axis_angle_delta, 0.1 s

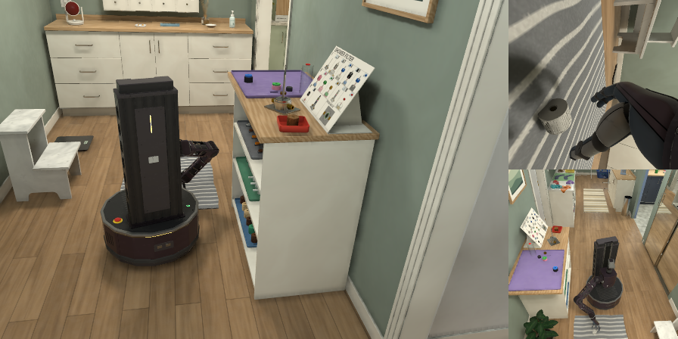R 448 -280 89, 61 -42 -67, 56 83 0, 75, tips 13 -4 104, 20 83 105, 5 83 105, -8 34 55, -18 33 50. Base. Camera -1882 354 1463, 79 -41 -46, -44 -90 5

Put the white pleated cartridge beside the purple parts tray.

position: 0.0 -0.1 -0.7; rotation: -0.39 0.40 -0.83 0.1; gripper: 7.4; thumb: 0.0 0.0 0.0; index: 0.0 0.0 0.0; middle: 0.0 0.0 0.0; little: 0.0 0.0 0.0
base: 0.0 0.0 0.0
